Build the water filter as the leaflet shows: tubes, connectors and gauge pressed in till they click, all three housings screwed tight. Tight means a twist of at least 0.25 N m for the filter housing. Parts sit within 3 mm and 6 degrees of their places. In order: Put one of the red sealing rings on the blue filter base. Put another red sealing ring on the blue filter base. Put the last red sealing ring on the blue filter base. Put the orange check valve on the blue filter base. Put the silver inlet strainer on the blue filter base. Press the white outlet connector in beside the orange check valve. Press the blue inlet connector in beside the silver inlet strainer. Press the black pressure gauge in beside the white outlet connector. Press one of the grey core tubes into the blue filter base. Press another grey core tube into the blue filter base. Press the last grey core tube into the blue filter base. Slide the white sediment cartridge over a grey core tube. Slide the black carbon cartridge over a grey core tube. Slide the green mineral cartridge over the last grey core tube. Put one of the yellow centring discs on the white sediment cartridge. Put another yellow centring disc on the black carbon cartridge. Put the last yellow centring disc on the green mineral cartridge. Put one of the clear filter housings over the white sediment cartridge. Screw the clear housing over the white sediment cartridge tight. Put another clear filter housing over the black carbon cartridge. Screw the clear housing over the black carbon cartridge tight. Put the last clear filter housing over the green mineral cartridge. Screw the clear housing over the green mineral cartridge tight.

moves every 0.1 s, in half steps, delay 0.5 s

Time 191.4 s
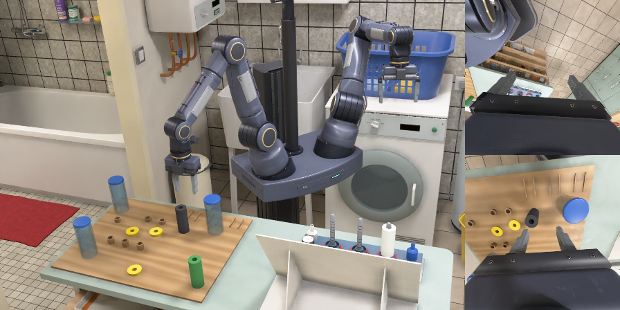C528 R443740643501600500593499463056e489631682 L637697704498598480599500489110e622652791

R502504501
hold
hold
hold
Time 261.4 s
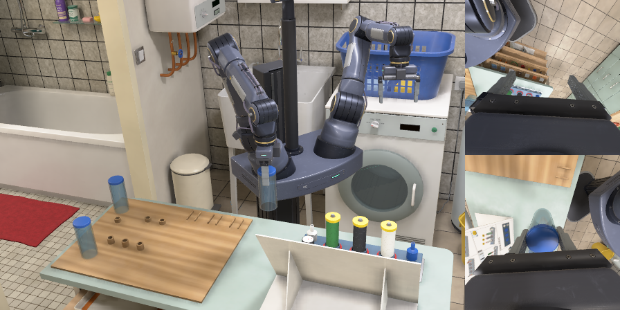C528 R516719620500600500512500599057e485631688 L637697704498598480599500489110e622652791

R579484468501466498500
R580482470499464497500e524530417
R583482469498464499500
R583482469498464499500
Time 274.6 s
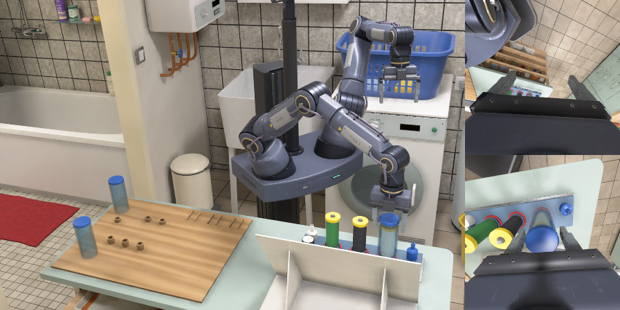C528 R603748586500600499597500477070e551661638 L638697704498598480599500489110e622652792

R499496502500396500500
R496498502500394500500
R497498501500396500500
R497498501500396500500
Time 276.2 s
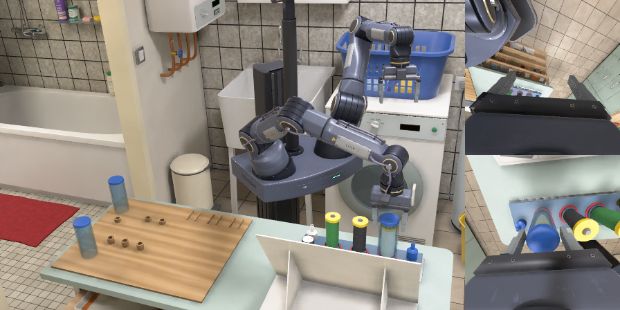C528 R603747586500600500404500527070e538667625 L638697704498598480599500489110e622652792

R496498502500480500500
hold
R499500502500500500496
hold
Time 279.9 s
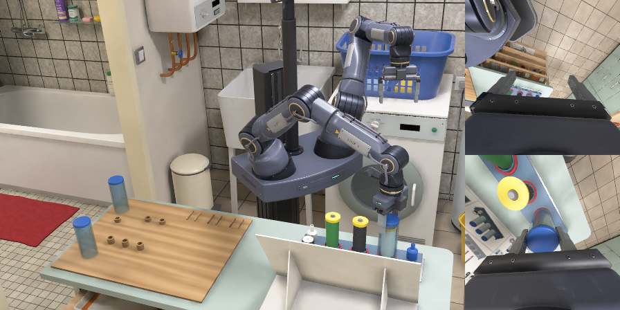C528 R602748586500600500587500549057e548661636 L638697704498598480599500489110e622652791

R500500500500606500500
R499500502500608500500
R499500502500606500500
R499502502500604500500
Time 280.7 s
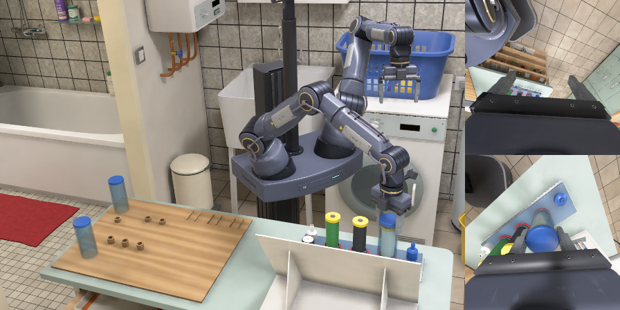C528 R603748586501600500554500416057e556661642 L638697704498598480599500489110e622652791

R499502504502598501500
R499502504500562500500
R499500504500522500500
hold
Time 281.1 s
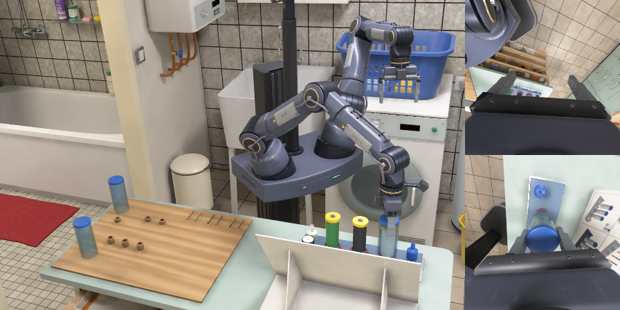C528 R603748586501600500468500405057e561662647 L638697704498598480599500489110e622652791

hold
R499500504500498500514
R501500506500498500513
hold
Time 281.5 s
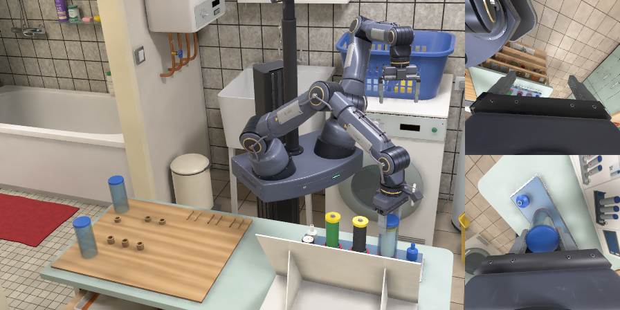C528 R603748586500600500423500437057e564663649 L638697704498598480599500489110e622652791

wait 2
R497500501
R496500499500492500500
R496498499500454500500
R497498501500414500500
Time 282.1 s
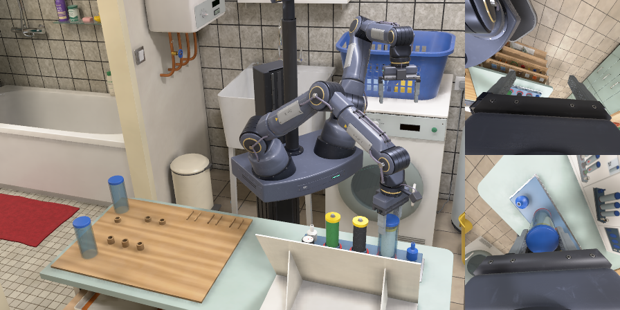C528 R603748586500600500421500438061e564663649 L638697704498598480599500489110e622652792

R497498501500396500500
R496500499500392500500
R497498501500392500500
R497498501500394500500
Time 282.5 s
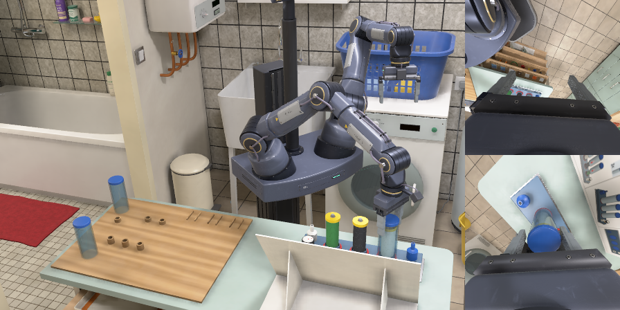C528 R603748586500600500426500433070e564663649 L638697704498598480599500489110e622652792

R497498501500392500500
R497498501500396500500
R497498501500396500500
R497500501500392500500
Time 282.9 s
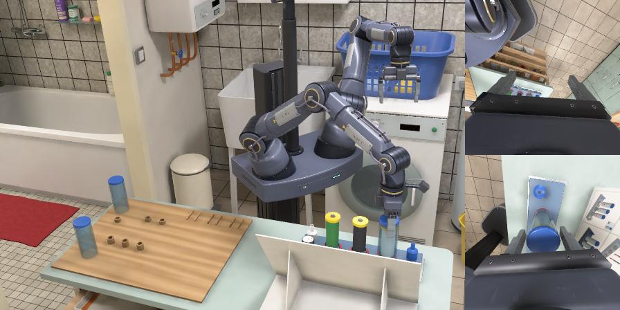C528 R603748586500600500494500400070e560662646 L638697704498598480599500489110e622652792

R497500501500394500500
R496498502500392500500
R496498502502396501500
R499498502502396501500
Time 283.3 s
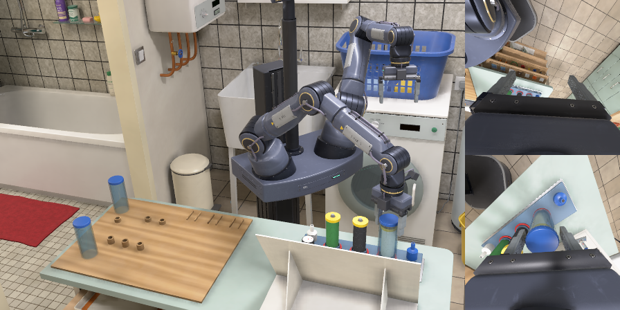C528 R603748586500600499569500428070e556661642 L638697704498598480599500489110e622652792

R497498501500394500500
R497498501500394500500
R499498502500394500500
R497498501500394500500
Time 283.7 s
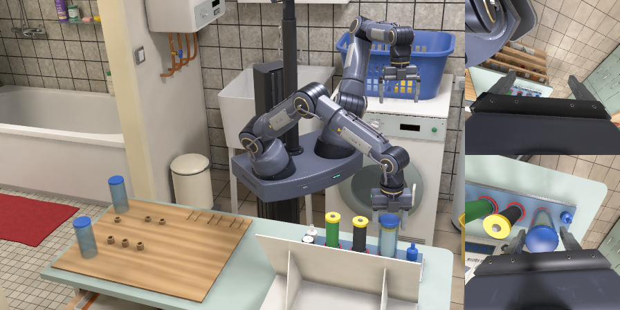C528 R603748586500600500600500501070e551661638 L638697704498598480599500489110e622652792

R497498501500394500500
R499498502500396500500
R499498502500394500500
R497498501500392500500
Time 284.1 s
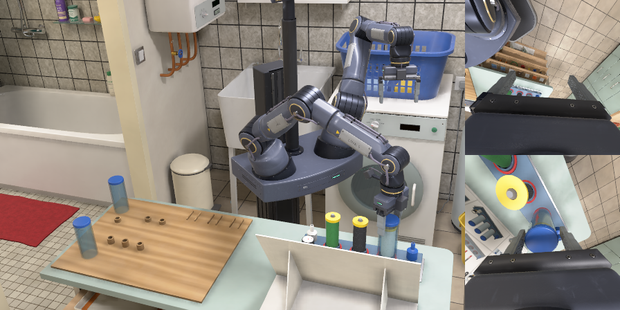C528 R603748586500600500568500573070e547662634 L638697704498598480599500489110e622652792

R497500501500392500500
R497500501500396500500
R497498501500394500500
R496498502500394500500
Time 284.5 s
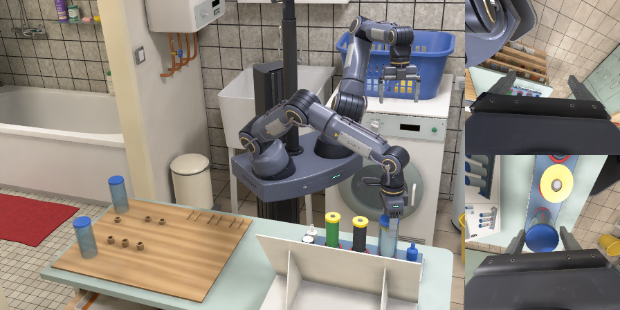C528 R603748586500600500494500600070e543664630 L638697704498598480599500489110e622652792

R498500503500394500500
R499500502500394500500
R499500502500392500500
R497498501501392498500
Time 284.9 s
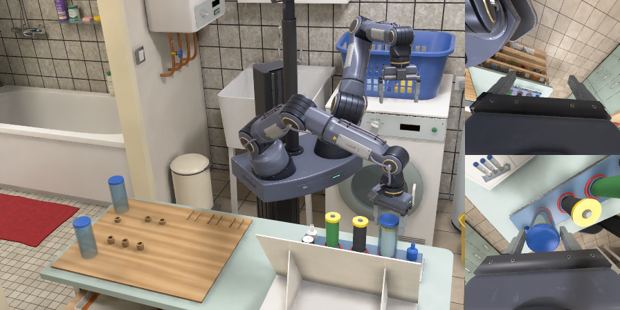C528 R603748586500600500423500564070e540666627 L638697704498598480599500489110e622652792

R497498501501394498500
R497500501500400500500
R499500502500438500500
hold
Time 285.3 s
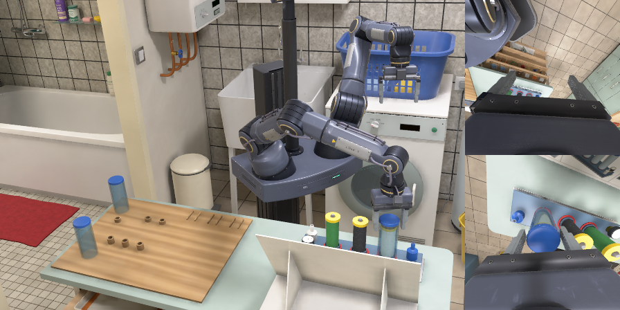C528 R603748586500600500403500478070e537669623 L638697704498598480599500489110e622652792

hold
R499498502498500499496
hold
hold
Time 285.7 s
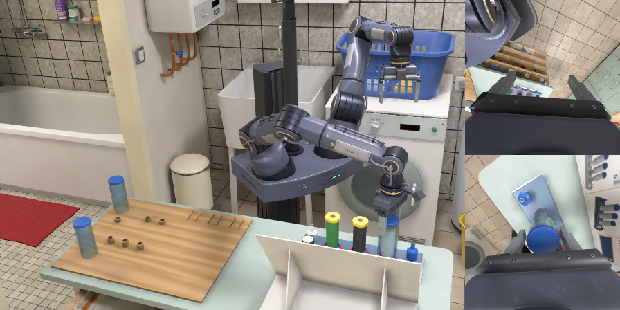C528 R603748586500600500436500423070e535671621 L638697704498598480599500489110e622652792

R497500501500500500496
hold
R496498502500500500496
hold
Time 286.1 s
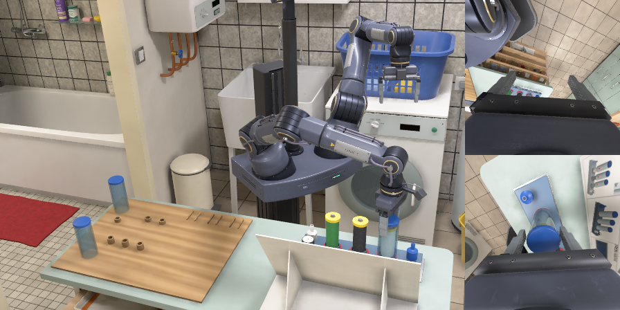C528 R603748586500600500439500421066e535671621 L638697704498598480599500489110e622652792

R499498504500500500496
hold
R501498503500500500496
hold
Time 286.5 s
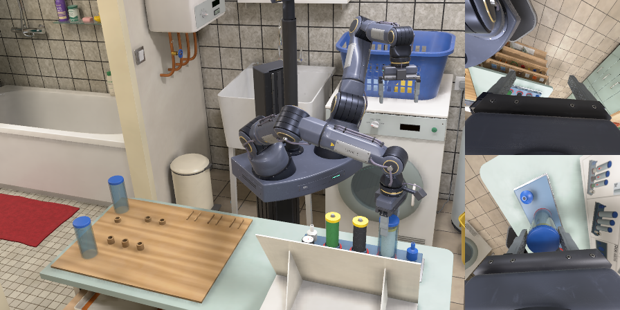C528 R603748586500600500439500421058e535671621 L638697704498598480599500489110e622652792

hold
R501498503500546500500
R501498503500592500500
R501498503500610500500
R501498503500608500500
R501498503500610500500
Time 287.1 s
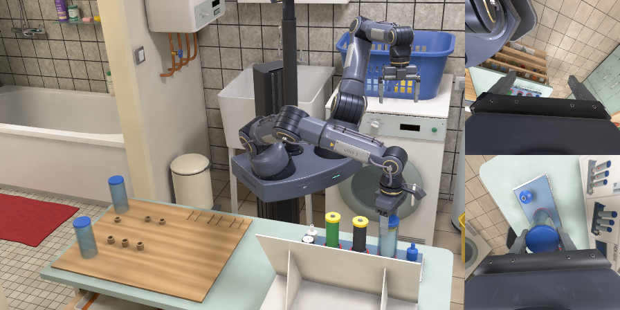C528 R603748586500600500438500421057e535671621 L637697704498598480599500489110e622652792

R501498503500608500500
R502498504500610500500
R502498504500610500500
R502498504500610500500
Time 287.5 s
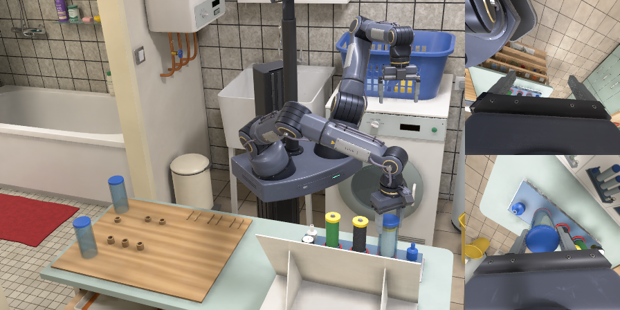C528 R602748586500600500403500475057e536669623 L637697704498598480599500489110e622652792

R502498504500612500500
R502498504500610500500
R502498504500608500500
R502498504500610500500
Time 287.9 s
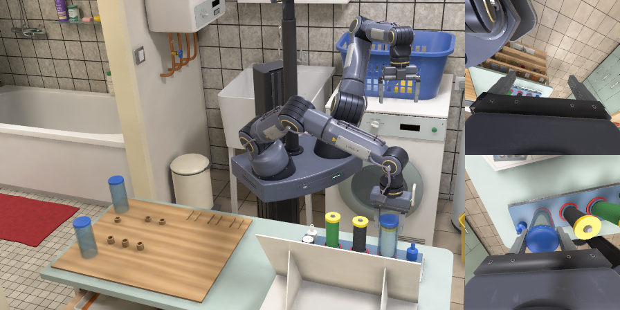C528 R602749586500600500416500554057e539667626 L637697704498598480599500489110e622652791

R502498504500610500500
R502498504500612500500
R501498503500610500500
R501498503500612500500
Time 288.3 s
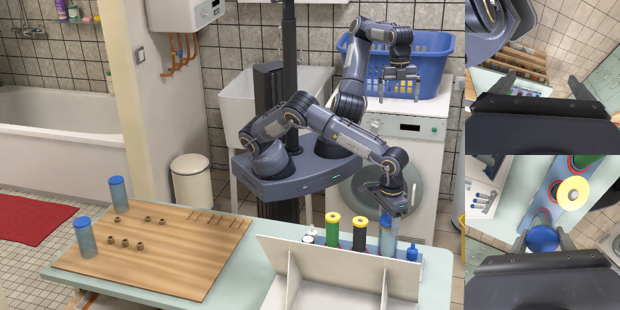C528 R602749586500600500483500599057e542664629 L637697704498598480599500489110e622652791

R501498503500610500500
R501498503500610500500
R501498503500608500500
R501498503500608500500
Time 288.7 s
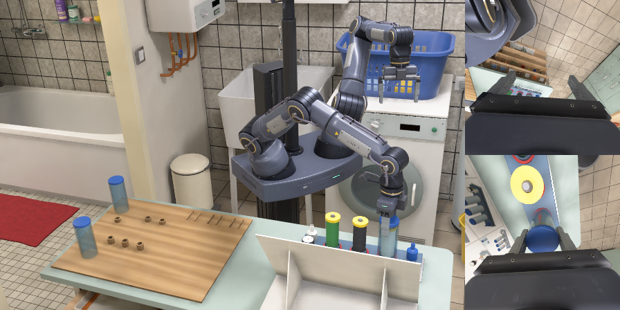C528 R602749586500600500569500572057e547662634 L638697704498598480599500489110e622652791

R501498503500608500500
R501498503500610500500
R501498503500610500500
R501498503500608500500
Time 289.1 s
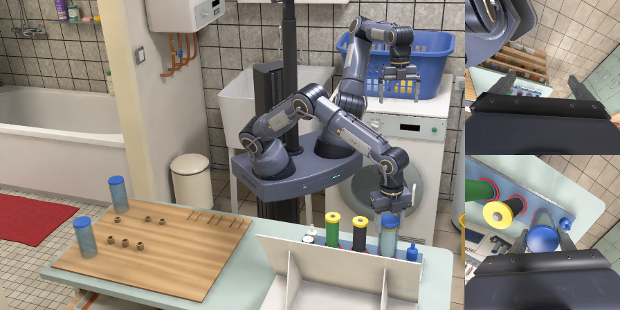C528 R603749586500600500600500497057e551661638 L638697704498598480599500489110e622652791

R501498503500610500500
R501498503500608500500
R501498503500606500500
R501498503500586500500
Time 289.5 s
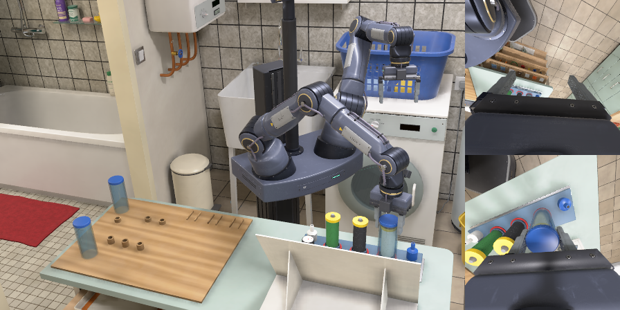C528 R603749586500600500573500432057e554661641 L638697704498598480599500489110e622652791

R501498503500564500500
R501498503500554500500
R499498504500552500500
R499498504500554500500
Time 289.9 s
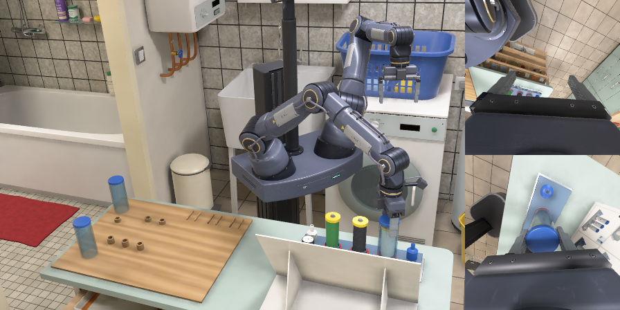C528 R603749586500600500499500400058e559661645 L638697704498598480599500489110e622652791

R499498504500552500505
R499500504500534500500
R499500504500516500500
hold
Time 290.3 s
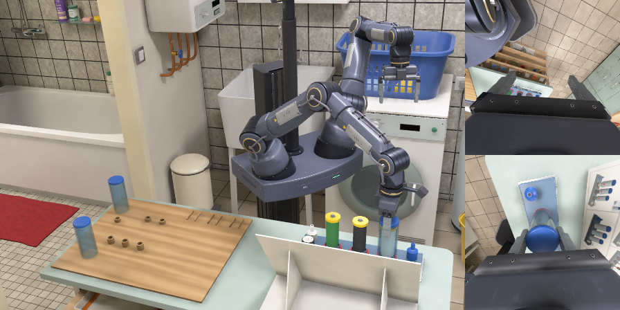C528 R603749586500600500449500414057e563663648 L638697704498598480599500489110e622652791

hold
hold
hold
R498500506500502500514
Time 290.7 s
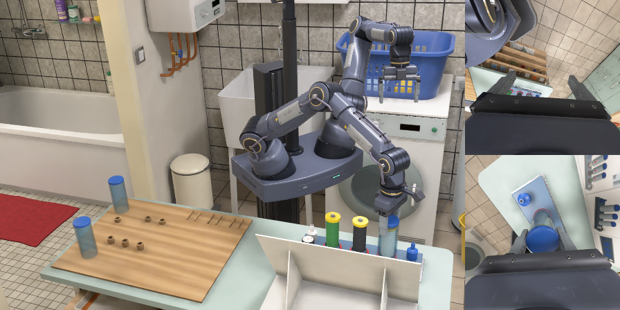C528 R603749586500600500431500428057e564663649 L638697704498598480599500489110e622652792

R498500506500502500512
hold
hold
hold
R497498501
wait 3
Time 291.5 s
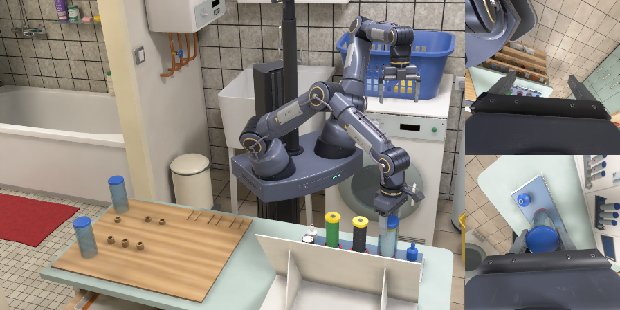C528 R603749586500600500430500429057e564663649 L638697704498598480599500489110e622652792

hold
R497486501
R497472501
R497448501
R497430501500500500504
R499428502
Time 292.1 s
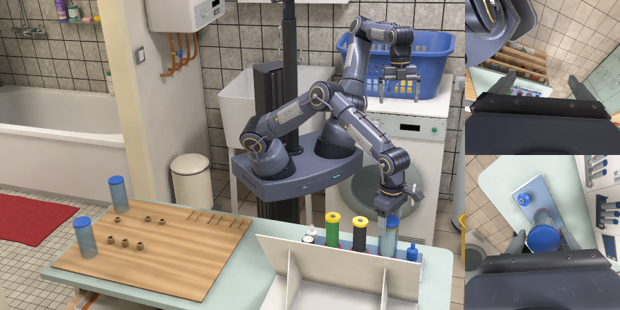C528 R603749586500600500429500430069e564663649 L638697704498598480599500489110e622652792

R499440502
R497456501
R497474501
R497486501
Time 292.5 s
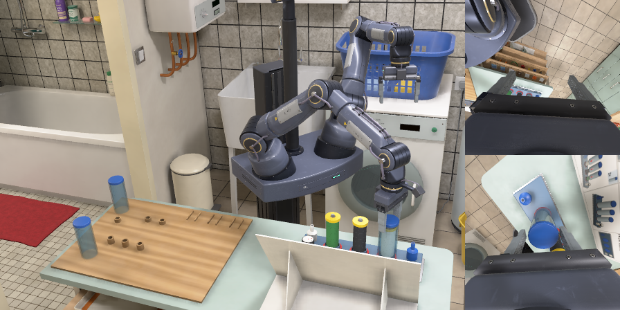C528 R603741586500600500429500430069e562660651 L638697704498598480599500489110e622652792

R496492502
hold
hold
R497500501
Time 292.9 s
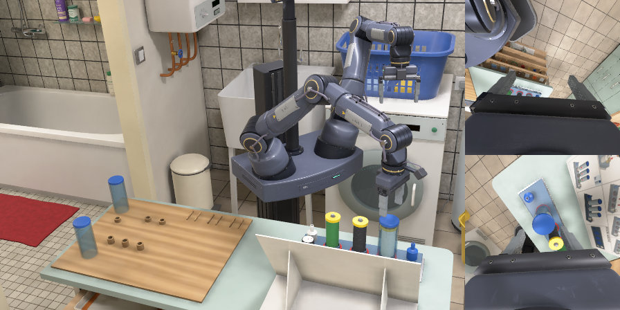C528 R603730586500600500429500430073e560658651 L638697704498598480599500489110e622652791

hold
hold
hold
R496498499
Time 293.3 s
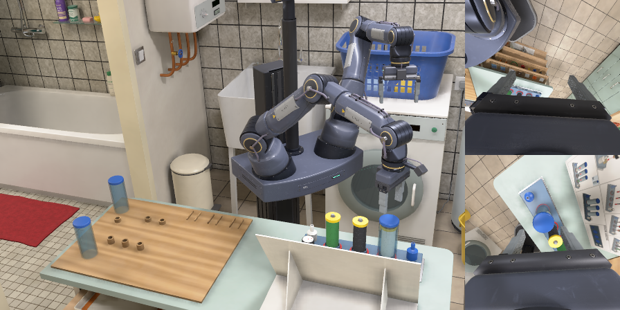C528 R603728586500600500429500430073e560658651 L638697704498598480599500489110e622652791

R487498498
R471498493503500499500
R453498488507498497500
R436498484508498496500e457480478
R421500486508496496500e442472476
R408500489508494496500e433470477
R395498492509492494500e422468479
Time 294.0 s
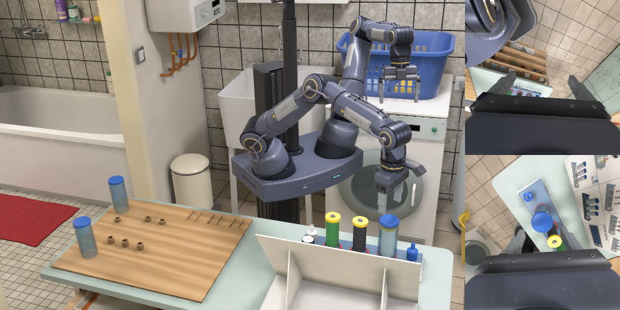C528 R601728586500600500429500430073e560657651 L638697704498598480599500489110e622652791

R386498498510490492500e412468484
R381498509508488491500e403466490
R379498520507484490500e395466502
R378496532505480489500e393468513
